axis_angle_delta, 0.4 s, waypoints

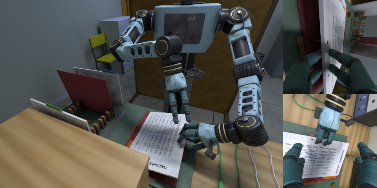R 549 66 196, 32 32 -89, 92 11 37, 112, tips 19 -66 132, 19 66 131, -19 66 131, -19 -66 131. L 557 85 67, -7 -81 -58, -5 -58 81, 0, tips 19 3 129, 19 -13 132, -19 -12 132, -19 3 128. Base. Camera 918 70 519, -76 -31 -57, -34 94 -5

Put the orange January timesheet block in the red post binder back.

right position: 0.0 0.0 0.0; rotation: 0.04 -1.00 -0.08 0.1; index: 0.0 -0.1 0.0; middle: 0.0 0.0 0.0
left position: -0.2 -0.2 -0.1; rotation: 0.31 0.09 -0.95 2.2; thumb: 0.0 -2.2 -1.2; index: 0.0 4.4 -3.7; middle: 0.0 4.3 -3.6; ring: 0.0 -3.1 -2.3
base: 0.0 0.0 0.0
